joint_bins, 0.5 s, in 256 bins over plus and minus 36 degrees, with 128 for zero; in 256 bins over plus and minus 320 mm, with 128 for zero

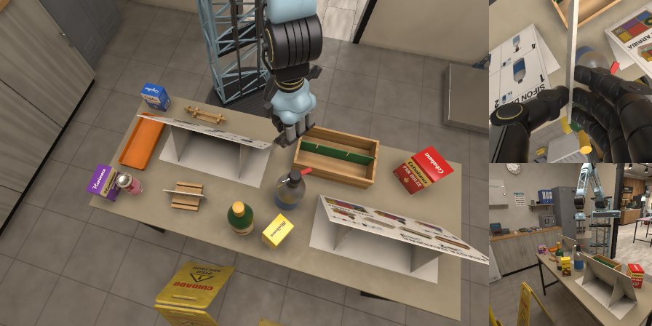R joints 30 36 11 110 -8 31 -28, 658 -225 368, 8 1 -100, 97 22 8, 0, tips 0 -12 175, 30 9 177, 0 9 178, -30 9 178. Torso joints 735. Camera 937 -462 1003, -36 15 -92, 46 89 -4

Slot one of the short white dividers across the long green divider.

96 144 142 116 112 128 116 0 128 128 128 128 128 128 128 128 128 128 128 128 128
